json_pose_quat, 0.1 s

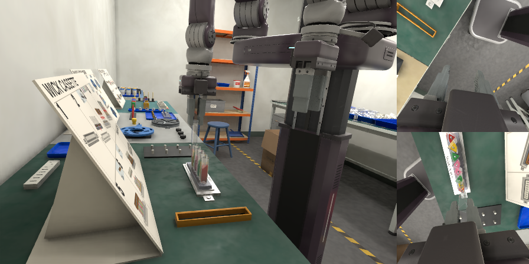R 359 -77 153, 0 0 -100, 93 -37 0, 18. L 267 192 232, 0 0 -100, -100 -8 0, 50. Base. Camera 746 456 284, -58 -78 -24, -81 59 6
{"right": {"position": [0.359, -0.077, 0.153], "rotation": [0.000, 0.827, 0.562, 0.002], "gripper": 0.018}, "left": {"position": [0.267, 0.192, 0.232], "rotation": [0.001, -0.736, 0.677, 0.000], "gripper": 0.050}, "base": [0.000, 0.000, 0.000]}

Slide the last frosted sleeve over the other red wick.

{"right": {"position": [0.359, -0.078, 0.150], "rotation": [0.001, 0.827, 0.562, 0.002], "gripper": 0.015}}
